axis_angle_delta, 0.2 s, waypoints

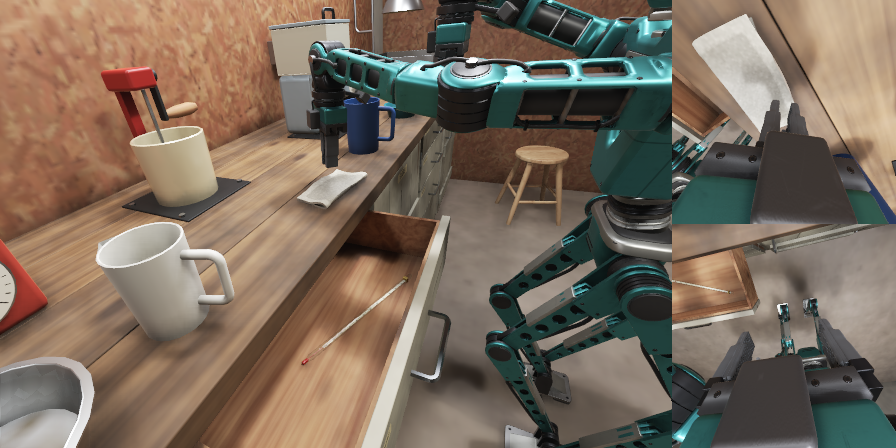R 403 72 338, 0 0 -100, 0 -100 0, 94. L 638 172 215, 7 4 -100, 71 -70 2, 14. Camera 311 781 462, 40 -75 -52, -90 -43 -8

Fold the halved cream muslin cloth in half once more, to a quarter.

left position: -0.5 -1.3 0.1; rotation: 0.19 0.14 -0.97 15.4
